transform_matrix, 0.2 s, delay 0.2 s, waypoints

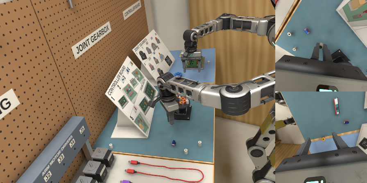R 471 -200 133, 0 0 -100, 100 -5 0, 73. L 549 213 87, 1 0 -100, 50 -86 1, 12. Base. Camera 388 990 728, 30 -81 -50, -95 -25 -18
right matrix: 0.051 0.999 0.002 0.471 0.999 -0.051 -0.004 -0.200 -0.004 0.002 -1.000 0.133; gripper: 0.073
left matrix: 0.865 0.502 0.005 0.549 0.502 -0.865 -0.004 0.213 0.002 0.006 -1.000 0.087; gripper: 0.012
base: 0.000 0.000 0.000

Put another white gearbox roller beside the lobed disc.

right matrix: 0.051 0.999 -0.001 0.471 0.999 -0.051 -0.001 -0.199 -0.001 -0.001 -1.000 0.133
left matrix: 0.869 0.494 0.003 0.545 0.494 -0.869 -0.002 0.133 0.002 0.003 -1.000 0.129; gripper: 0.000
